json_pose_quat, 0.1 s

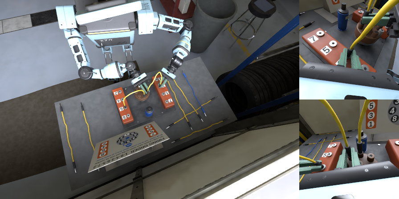R 548 193 140, 84 43 -33, 45 -89 0, 14. L 494 311 98, 57 -62 -54, -74 -67 -1, 14. Base. Camera 930 93 1071, -32 11 -94, 17 98 6
{"right": {"position": [0.548, 0.193, 0.140], "rotation": [0.133, -0.794, -0.192, -0.561], "gripper": 0.014}, "left": {"position": [0.494, 0.311, 0.098], "rotation": [0.189, 0.801, -0.359, 0.440], "gripper": 0.014}, "base": [0.000, 0.000, 0.000]}

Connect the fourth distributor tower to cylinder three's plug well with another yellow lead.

{"right": {"position": [0.547, 0.194, 0.122], "rotation": [0.129, -0.809, -0.196, -0.539], "gripper": 0.000}, "left": {"position": [0.493, 0.311, 0.081], "rotation": [0.188, 0.811, -0.360, 0.421], "gripper": 0.000}}
